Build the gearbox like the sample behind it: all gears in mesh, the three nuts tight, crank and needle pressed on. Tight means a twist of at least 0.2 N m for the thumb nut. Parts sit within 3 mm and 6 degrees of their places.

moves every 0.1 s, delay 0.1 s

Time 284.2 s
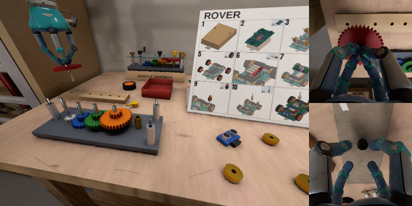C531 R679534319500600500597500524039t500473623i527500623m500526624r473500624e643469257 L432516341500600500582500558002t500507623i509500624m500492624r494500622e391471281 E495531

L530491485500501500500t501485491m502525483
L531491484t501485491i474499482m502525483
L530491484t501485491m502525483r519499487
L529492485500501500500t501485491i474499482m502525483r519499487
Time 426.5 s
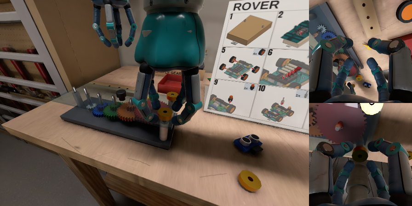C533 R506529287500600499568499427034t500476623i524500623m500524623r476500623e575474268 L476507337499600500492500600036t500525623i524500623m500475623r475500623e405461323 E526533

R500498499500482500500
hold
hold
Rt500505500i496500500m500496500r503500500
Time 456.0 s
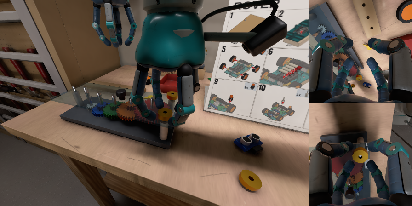C532 R504527287500600499411500454035t500476623i524500623m500524623r476500623e573474267 L474505337499600500493500600036t500525623i524500623m500475623r475500623e403460324 E526533

R500499499500446500500
R499498499500447500500
R499498499500447500500
R500498499500446501500
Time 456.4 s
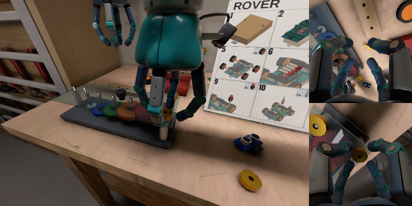C532 R504527287500600499471499404035t500476623i524500623m500524623r476500623e573474267 L474505337499600500493500600036t500525623i524500623m500475623r475500623e403460324 E526533

R500498500500446501500e501495500
R500498500500447500500
R500498499500447500500
R500499498500448500500
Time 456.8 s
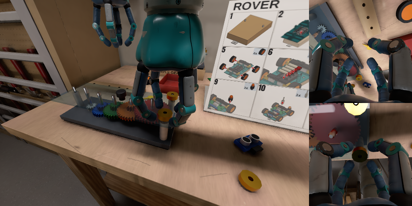C532 R504527287500600499549499413035t500476623i524500623m500524623r476500623e573472267 L474505337499600500493500600036t500525623i524500623m500475623r475500623e403460324 E526533

R500498499500456501500
R499498499500467501500
R499498499500482500500
hold
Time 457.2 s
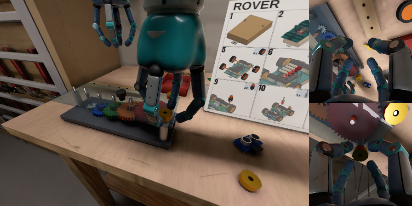C532 R504527287500600499589500455035t500476623i524500623m500524623r476500623e573472267 L474505337499600500493500600036t500525623i524500623m500475623r475500623e403460324 E526533

hold
Rt500504500i496500500m500495500r505500500
Rt500505500i495500500m500494500
R499499499t500505500i495500500m500494500r505500500
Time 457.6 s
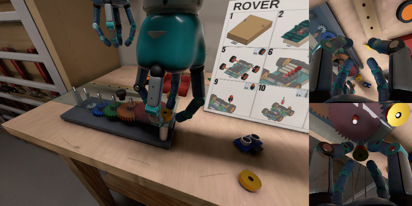C532 R504527287500600499590499456031t500478623i522500623m500522624r478500623e573472267 L474505337499600500493500600036t500525623i524500623m500475623r475500623e403460324 E526533

Rt500505500i495500500m500494500r506500500
Rt500501500i499500500m500494500r506500500
Rt500499500m500494500r506500500
Rt500506498i492500497m500492496r507500497
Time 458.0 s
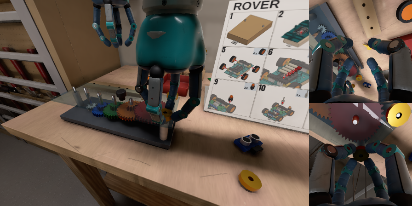C532 R504527287500600499590499456023t500480624i520500624m500517625r483500624e573472267 L474505337499600500493500600036t500525623i524500623m500475623r475500623e403460324 E526533

R500499500t500517492i477500488m500478487r521500488
Rt500525485i466500477m500468475r531500476
R500499500t500520488i471500482m500473481r526500482
Rt500522487i469500480m500471479r528500480
Rt500524485i466500476m500468476r530500477
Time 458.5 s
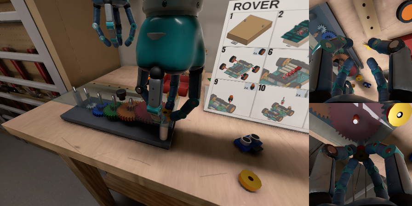C532 R504528287500600499590499456018t500483623i518500623m500515623r486500622e573472267 L474505337499600500493500600036t500525623i524500623m500475623r475500623e403460324 E526533

Rt500526483i463500472m500466473r533500474
Rm501466472
R500498501500502500500
R500498501500510500500
R500498501500520500500
R500498501500531500500
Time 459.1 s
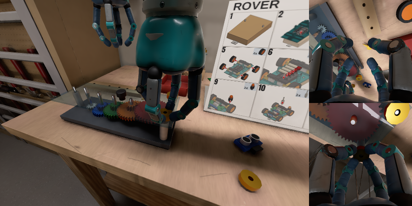C532 R504528287500600499585499447018t500483623i518500623m500515623r486500622e573472268 L474505337499600500493500600036t500525623i524500623m500475623r475500623e403460324 E526533

R500498500500539499500t500521487i471499480m501472480r527499481
R500498500500543499500i470499480m501471480r528499481
R500498500500544499500t500524485i467499477m501468476r531499477e500498500
R501498499500543500500t500526483i465499473m501465472r534499473
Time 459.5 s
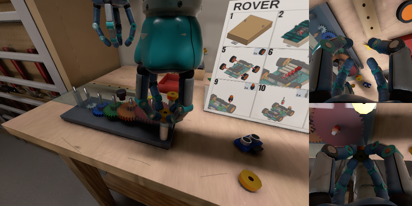C532 R503528287500600499542499409018t500483622i517500623m500515623r485500622e573473267 L474505337499600500493500600036t500525623i524500623m500475623r475500623e403460324 E526533

R501498499500543499500i465499473m501465472r533499473
R501498499500544499500i465499473m501465472r533499473
R501498499500543499500i465499473m501465472r533499473
R501498499500543499500i465499473m501465472r533499473
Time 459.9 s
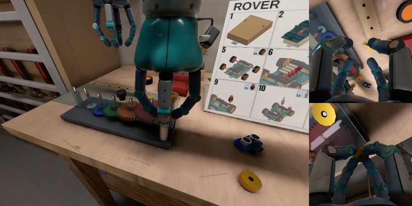C532 R503528287500600499478499402018t500483622i517500622m500515623r486500622e573473267 L474505337500600500493500600036t500525623i524500623m500475623r475500623e403460323 E526533

R501498499500544499500i465499473m501465472r534499473
R501498499500543500500i465499473m501465472r533499473
R501498498500543500500i465499473m501465472r533499473e501499500
R501498498500543499500i465499473m501465472r533499473
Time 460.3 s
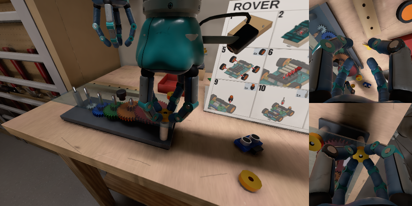C532 R503528287499600499423499436018t500483622i517500622m500515623r486500622e573475267 L474505337499600500493500600036t500525623i524500623m500475623r475500623e403460323 E526533

R501498498500543499500i465499473m501465472r534499473
R501498498500543499500i465499473m501465472r533499473
R501498498500543500500i465499473m501465472r533499473
R501498497500543500500i465499473m501465472r533499473
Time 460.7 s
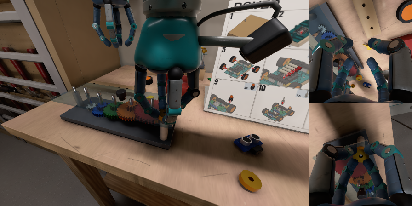C532 R503528288500600500400500495018t500484622i517500622m500515623r486500622e573475267 L474505337499600500493500600036t500525623i524500623m500475623r475500623e403460323 E526533

R501497497500543499500i465499473m501465472r533499473
R501497497499543499500i465499473m501465472r533499473
R500498498499543500500i465499473m501465472r533499474
R500497497500543500500i465499473m501465472r533499474
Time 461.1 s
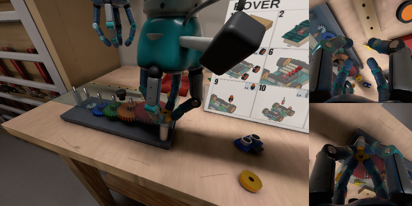C532 R504528288500600499418501557018t500484622i517500622m500515623r486500622e573476267 L474505337499600500493500600036t500525623i524500623m500475623r475500623e403460323 E526533

R500497497500544499500i465499473m501465473r533499474e500500500
R499498497500544499500i465499473m501465472r533499474
R499498497500542500500i465499473m501465472r533499474
R499498498500534500500i465499473m502465472r533499473
